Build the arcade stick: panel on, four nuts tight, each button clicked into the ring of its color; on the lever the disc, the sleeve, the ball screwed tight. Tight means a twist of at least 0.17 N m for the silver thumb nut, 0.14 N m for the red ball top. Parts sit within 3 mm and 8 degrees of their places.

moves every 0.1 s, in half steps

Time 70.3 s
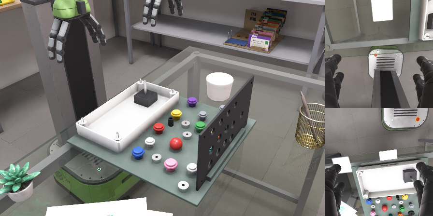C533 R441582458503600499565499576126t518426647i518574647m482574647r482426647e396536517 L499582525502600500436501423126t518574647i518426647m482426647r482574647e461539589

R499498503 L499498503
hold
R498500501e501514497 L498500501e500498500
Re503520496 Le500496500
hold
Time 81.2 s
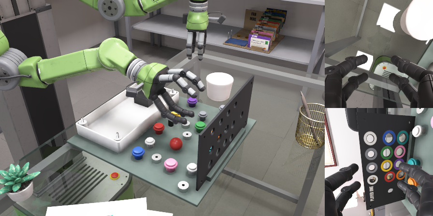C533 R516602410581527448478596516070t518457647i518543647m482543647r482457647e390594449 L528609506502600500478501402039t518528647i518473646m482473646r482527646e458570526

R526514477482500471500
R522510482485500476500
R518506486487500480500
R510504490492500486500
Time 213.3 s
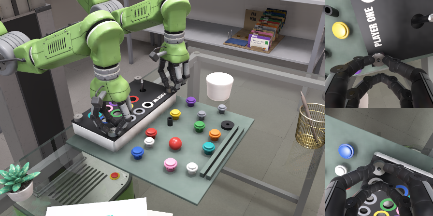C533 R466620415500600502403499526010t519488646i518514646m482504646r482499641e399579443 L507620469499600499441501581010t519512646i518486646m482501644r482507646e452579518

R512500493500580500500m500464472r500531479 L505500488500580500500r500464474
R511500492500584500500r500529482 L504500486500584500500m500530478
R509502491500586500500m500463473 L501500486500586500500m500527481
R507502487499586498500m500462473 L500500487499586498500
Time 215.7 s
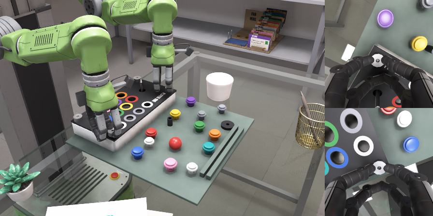C533 R463620407499600498548499413010t519488645i518514646m482505646r482500641e394569443 L499620466501600500485500401010t519510645i518485646m482504641r482509646e446569521

R495502516500584500500e494506506 L504502516500584500500r500461474e498502505
R497502515500586500500e496502505 L508502514502586499500e499502503
R499502514501586502500e497502504 L509500513502586499500e501496502
R503502514501586502500m500462473e499500503 L511500512500586500500e503500501
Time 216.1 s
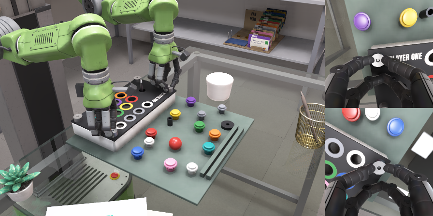C533 R462620410498600500485499401010t519488645i518514646m482505646r482500641e393569444 L499620469501600499428500431010t519511646i518485646m482503641r482509646e446569522

R505504513500586500500e499500503 L512502510500584500500e503500501
R506502511500586500500e501500502 L510502506499556498500
R507502510500584500500t500521489i500467481m500467478r500523487e504498500 L505500502499522498500t499479488i500533482m500522486r500467480
R506502506500558500500t500508497i500486495m500488494r500505498 Lt500491496i500515494m500504498r500488494
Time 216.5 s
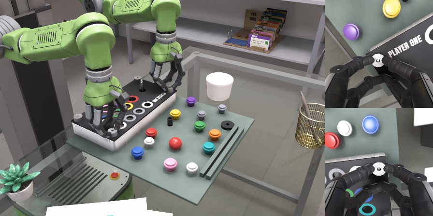C533 R462620412498600501431499428010t518488645i518514646m482505646r482500641e393569445 L501620470501600498409500459010t519511646i518485646m482503641r482508646e446568523

Rt500498501i500502501m500507501r500492504 Lt500502501i500499501m500490504r500504501
R500502500500504500500t500495501i500505501m500511501r500487505 Lt500505501i500495501m500485505r500507501
Rt500490501i500508500m500514500r500484504 Lt500508500i500491500m500482504r500511500
Rt500491500i500509500m500514500r500485502 Lt500509499i500491499m500483502r500512500
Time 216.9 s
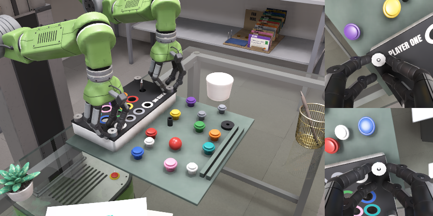C533 R462620412498600501427499432024t518480646i518521647m482515646r482486646e393568445 L501620470501600498409501459024t519519647i518479646m482487645r482516646e446568523

Ri500506500m500511500r500489501 Lt500506500i500493500m500488501
R498502501i500502500r500493501 Li500496501m500493501r500506501
R498502501500496500500t500500501 L498500501500496500500i500499501m500496501
R495500496500462500500i500499500m500502501 L495500496500460500500i500502500
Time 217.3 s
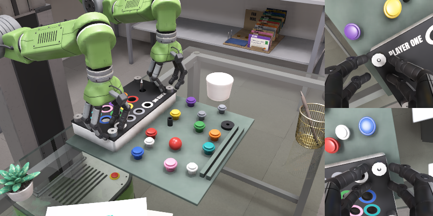C533 R462620412498600501430499428033t518476647i518524647m482523646r482477646e393568445 L501620470501600499411500454033t519524647i518474647m482477647r482523646e446568522

R492500489500416500500t500501500 L493500490500416500500
R493500483500392500500 L492498486500392500500
R496500484500388500500 L496498484500386500500
R500498487498386501500m500499500 L499498485500384500500i500501500r500501500
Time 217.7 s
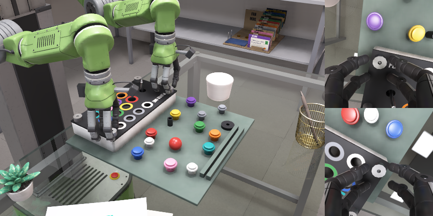C533 R463620409498600499502500400031t518476647i518524647m482524647r482476647e394571444 L500620466502600500472500404032t519524647i518476647m482476647r482523647e447572521

R503498489498388501500 L501498486500384500500
R507498492499388498500 L503498489500386500500
R508498494502388499500 L504498491500386500500
R509498495500388500500 L505498493500386500500
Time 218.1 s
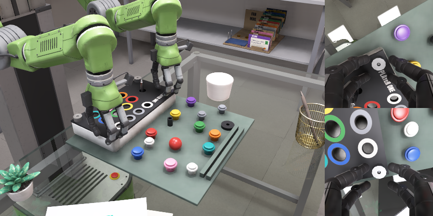C533 R465620408499600498577499436031t518476647i518524647m482523647r482476647e397574442 L502620464501600501556501417031t519524647i518476647m482476647r482524647e450576518

R510498497500388500500 L506498494500386500500
R508498498500388500500e514522492 L507500496500386500500e506508494
R509498500500388500500 L508500498500386500500
R508498502500388500500e510506497 L507498501500386500500e506504494
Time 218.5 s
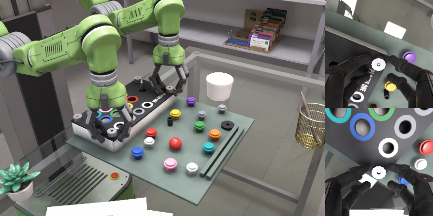C533 R468620409501600498599499517031t518476647i518524647m482523647r482476647e400578441 L504620463500600501599501489031t519524647i518477647m482476647r482524647e451579516

R509498504500390500500 L509500500500386500500
R508500507500390500500e504498500 L508500502500386500500
R508498507500388500500e504496500 L508498507500384500500e505502497
R505498509500388500500e503500501 L508498507500386500500e504494500
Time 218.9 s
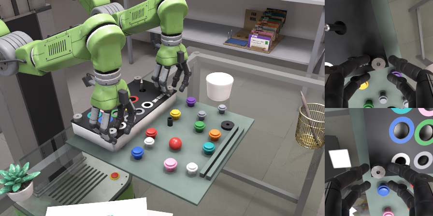C533 R469620410502600499553499585031t518476647i518524647m482523647r482476647e401578441 L506620464498600501572501570031t519524647i518477647m482476647r482524647e453580516

R503498510500388500500e501502502 L508500507500386500500e505496497
R501500511500388500500e499500503 L506500511500386500500e504502500
R501498511500388500500e499498503 L505498513500386500500e502500504
R499498512500388500500e499502503 L503500514500386500500e498498505
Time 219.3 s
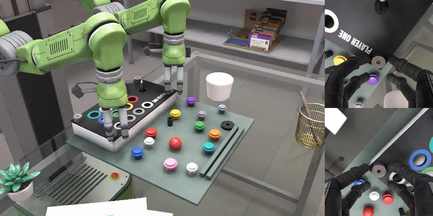C533 R468620412502600502470499595031t518476647i518524647m482523647r482476647e401578441 L507620467498600499493501600031t519524647i518477647m482476647r482524647e453580516

R498498513500388500500e497504504 L499500514500384500500e497500506
R494502514500388500500e494502506 L495500516500384500500e493502508
R491502514502388499500e491502505 L495500516500388500500e493502508
R488502511502388499500e489506506 L496498509500426500500e496502505
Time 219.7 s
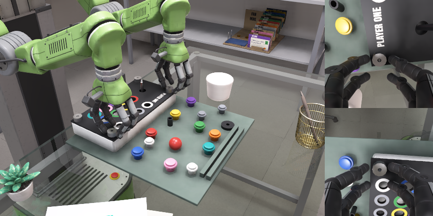C533 R466620414500600503408499540031t518476647i518524647m482523647r482476647e400578442 L506620470499600498422500562031t519524647i518477647m482476647r482524647e452580518

R484502508500392500500 L496498505500472500500
R489502506500426500500
R496502502500472500500t500502500i500498500m500498500r500502500 Lt500498500i500502500m500502500r500498500
Rt500505500i500495500m500495500r500505500 Lt500495500i500505500m500505500r500495500
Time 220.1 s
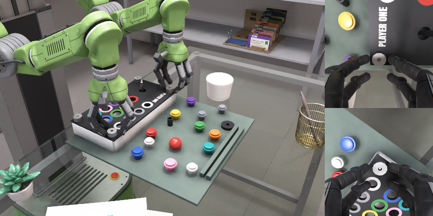C533 R465620414499600502400499497030t518477647i518523647m482522647r482477647e398580443 L506620470499600498418500558029t519523647i518477647m482477647r482523647e452580518

Ri500495500m500495500r500505500 Lt500495500m500505500r500495500
Rt500505500i500495500m500495500r500505500 Lt500495500i500505500m500505500r500495500
Rt500505500i500495500m500495500r500505500 Lt500494500i500505500m500505500r500495500
Rt500505500i500495500m500495500r500505500 Li500505500m500505500r500495500
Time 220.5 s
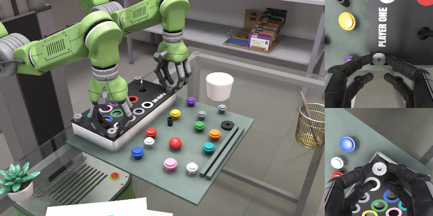C533 R464620414499600502400499498019t518483647i518519647m482517647r482483647e398580443 L506619470499600498418501558019t519517647i518482647m482483647r482517647e452580518

Rt500505500i500495500m500495500r500505500 L500502500t500494500i500506500m500505500r500495500
Rt500505500i500494500m500495500r500506500 Lt500493499i500506500m500505500r500495500
Rt500506500i500494500m500495500r500506500 Lt500493499i500507499m500505500r500495500
Rt500506500i500499500m500495500r500506500 Lt500498499i500507499m500505500r500495500
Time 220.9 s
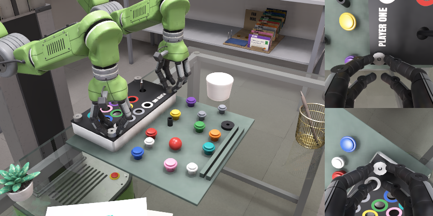C533 R465620414499600502400499498015t518487648i518518648m482511647r482489647e398580443 L506619470499600498418501558014t519515648i518484648m482489647r482511647e452580518

Rt500507499i500499499m500494500r500506500 Li500505499m500506500r500495500
Rt500508499m500494500r500506500 Li500503499m500506500r500494500
Rt500506497i500491497m500496498r500505498 Lt500494498i500507497m500504498r500496498
Rt500516492i500474490m500482490r500519489 Lt500483493i500523490m500518490r500482490
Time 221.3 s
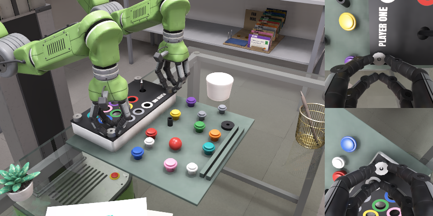C533 R465620414499600502400499498013t518490647i518519647m482506646r482494647e398580443 L506620470499600498418501558014t519515647i518485647m482494646r482506646e452580518

R496504500t500526485i500460480m500469479r500532478 Lt500473487i500536480m500530480r500470480
Rt500530482i500457474m500465474r500535474 Lt500471484i500540475m500534476r500466476
Ri500458475m500465476r500534476 Lt500501500i500501500m500500502r500500502
Rm500464475r500531478 Lt500490496i500516494m500512495r500490496
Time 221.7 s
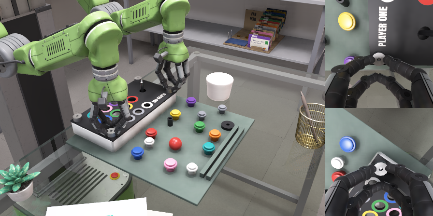C533 R464620414499600502400499498009t518491647i518516647m482506646r482500643e398580443 L506620470499600498418500558012t519514647i518486647m482493648r482503645e452580518

Lt500479489i500530484m500528482r500478486
R500500500500508500500 L500500500500508500500t500471484i500540474m500538471r500467475
R504500500500520500500m500464474 L504502498500520500500m500536473
R506502499500538500500 L507502496500538500500i500539475r500469478
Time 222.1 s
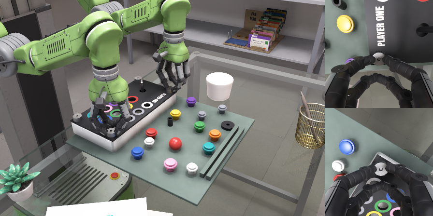C533 R465620414499600502400499509009t517491647i518517647m482506646r482499643e398580443 L507620469499600498425500566010t519513646i518487646m482495646r482501643e452580518

R508502498502554499500 L508502494499554498500
R510500497502570499500t501529483 L506500490499568498500r500470479
R511502494500582500500 L505500488502580499500
R511502492500586500500 L503500485500584500500t499473485
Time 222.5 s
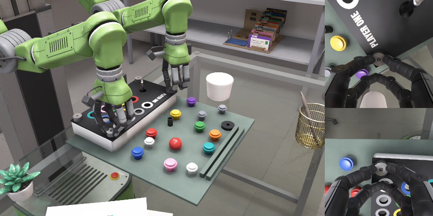C533 R467620414500600502419499559009t517492647i518517647m482506646r482499643e400577442 L509620467499600500470500595010t520512646i518487646m482495646r482502643e453577516

R508500489502586499500 L500500487500584500500
R505500488501588497500 L497500486500586500500
R503500489499588498500 L495500487498586501500
R501500488499588498500e502494499 L492500489498586501500e497482499
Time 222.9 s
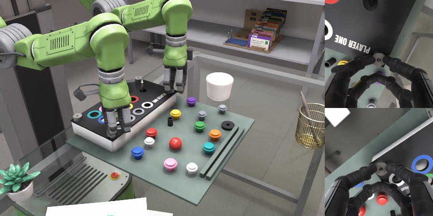C533 R469620412501600501472499596009t517491647i518517647m482506646r482499643e401573441 L509620464498600500533500594010t519512646i518487646m482495646r482502643e454575515

R498498488501588497500 L490500490498586501500
R496498488501588497500 L488500490498586501500
R494498489499588498500 L485500492500586500500
R493500490499588498500 L483500493500586500500
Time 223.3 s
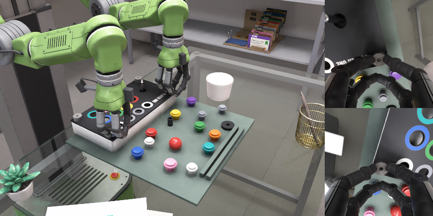C533 R469620410502600500537499593009t518491647i518517647m482506646r482499643e401571441 L507620461500600501583499556010t520513646i518487646m482495646r482502643e453571515

R490500490499586498500 L484500495499586503500
R489500492500586500500 L483500498499586503500
R488500495500588500500 L481500499501588502500
R486500496497588499500e492500502 L482500500501588502500
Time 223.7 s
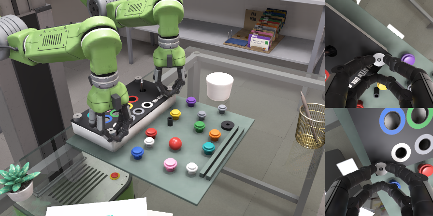C533 R467620408502600499586499551009t518491647i518517647m482506646r482499643e399567441 L504620460500600502600500494010t520513646i518487646m482495646r482502643e451569516

R486500496497588499500e490504503 L482500505501586502500i500538476e496494502
R486502499500588500500 L484502508501586502500
R487502500500588500500e490506503 L487502509501586502500
R486502503498586501500e491514505 L488502511501588502500e493498508
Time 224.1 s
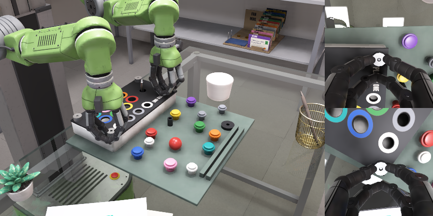C533 R465620407501600498599499488009t517491647i518517647m482506646r482499643e397568442 L501620461501600501577500436010t521513646i518487646m482495646r482502643e449568518

R487500505498586501500e489508506 L489502513501588502500e493506508
R489502508498588501500e489504506 L491502514503588501500e495502507
R491502509498590501500e489504506 L493502513503586501500e497500506
R492504511500588500500e492502506 L496502509501558502500e499502503
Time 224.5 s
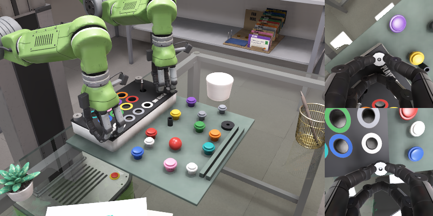C533 R463620408499600498571499430009t517491647i518516647m482506646r482499643e394569443 L499620463502600500526500403010t522513646i518487646m482495646r482502643e447569520

R492504511498588501500e490502507 L497502504501524502500e500502500
R495504512498588501500e492502506
R498504513498590501500e496506505
R499504512500590500500e497504504 L496500502502502499500
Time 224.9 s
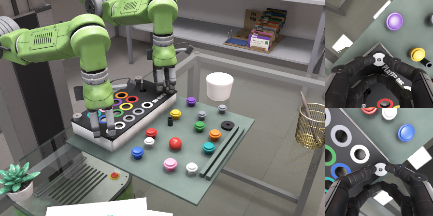C533 R461620410498600499513499401009t517491647i518516647m482506646r482499643e393569444 L499620464501600500521500402010t520513646i518487646m482495646r482502643e447569520

R501504511500588500500e499504503
R502506512499588503500e501500502
R504506512499588503500e503500501
R505506509499588503500e503500501
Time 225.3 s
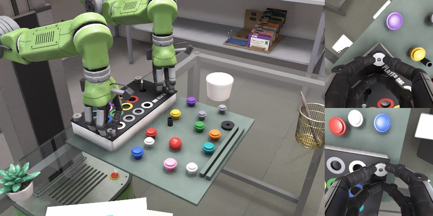C533 R462620412498600500450499414009t517491647i518516647m482506646r482499643e392569445 L499620464501600500520500402010t519513646i518487646m482495646r482502643e447569520

R506504508501586502500e504498500
R504506507501558502500t501523487i500466481m500472481r500523485
R499506503501524502500t501505495i500485493m500493494r500501497
Rt501489499i500503499m500513500r500482503
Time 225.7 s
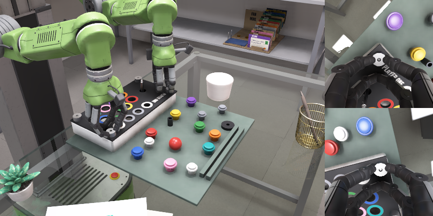C533 R462620413498600501423500436012t518489646i518516646m482507645r482497643e393568445 L499620464501600500521500402010t519513646i518487646m482495646r482502643e447569520

R498504501t501486500i500507500m500517502r500478504
Ri500507501
Ri500505501m500509501
Rm500505501
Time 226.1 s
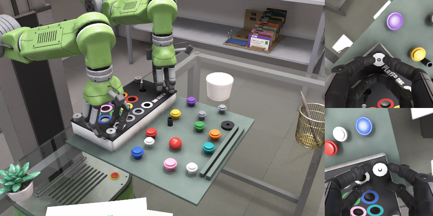C533 R462620413498600502423499436030t519477646i518523647m482522646r482478646e393568445 L499620464501600500521500402010t519513646i518487646m482495646r482502643e447569520

R498504501500496500500
R494504497498460501500
R491502491498416501500r500499500
R491500487500392500500
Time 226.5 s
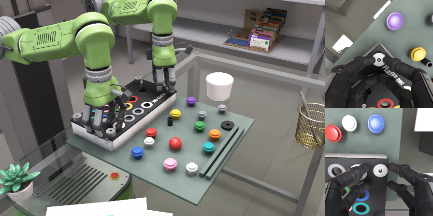C533 R462620411497600500454499411032t519476647i518524647m482524647r482475647e393569445 L499620464501600500521500402010t519513646i518487646m482495646r482502643e447569520

R492500486500386500500e504524495 Le502498499
R500500487500388500500r500501500
R504498486500388500500
R506498490500388500500i500499500
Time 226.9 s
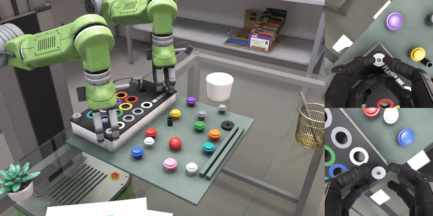C533 R463620408498600498538499407032t519476647i518524647m482524647r482476646e395574443 L499620464501600500521500402010t519513646i518487646m482495646r482502643e447569520

R507498492499388498500
R508498494499390498500
R506498494500390500500
R507498496500390500500
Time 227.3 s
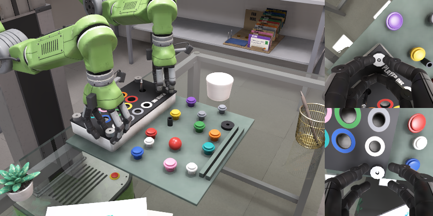C533 R466620408500600498594499467032t519476647i518524647m482524647r482476646e398577442 L499620464501600500521500402010t519513646i518487646m482495646r482502643e447568520

R508500498500390500500
R509500500500388500500e509500495
R507498501500388500500e504492498 Le503506496
R506498503500390500500
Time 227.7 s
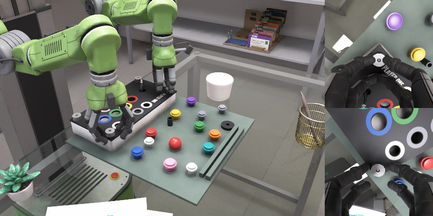C533 R467620409502600499587499549032t519476647i518524647m482524647r482476646e400577441 L499620464501600500521500402010t519513646i518487646m482495646r482502643e447569520

R508500507500390500500
R509500509499390498500e504504500
R506500511500390500500e501498502
R502500512500390500500e499500503
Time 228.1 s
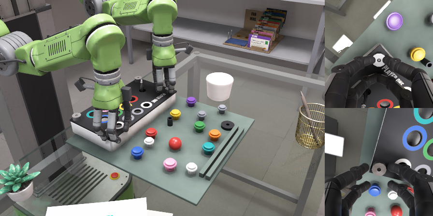C533 R468620411502600501522499598032t519476647i518524647m482524647r482476646e401578441 L499620464501600500521500402010t519513646i518487646m482495646r482502643e447569520

R502500512500388500500e499504503
R500500513500388500500e497502504
R496500514500390500500e496500505
R493500513500390500500e492502506
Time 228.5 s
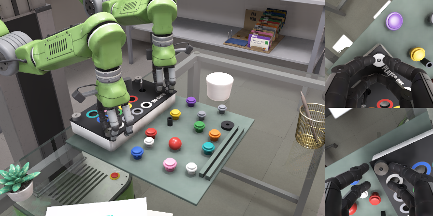C533 R467620413501600502442499581032t519476647i518524647m482523647r482476646e400578442 L499620464501600500521500402009t519513646i518487646m482495646r482502643e447569520

R491502514500388500500e488504507
R489502513500388500500e488504507
R482502509500392500500e483502507
R487504505500428500500m500502500e487504505
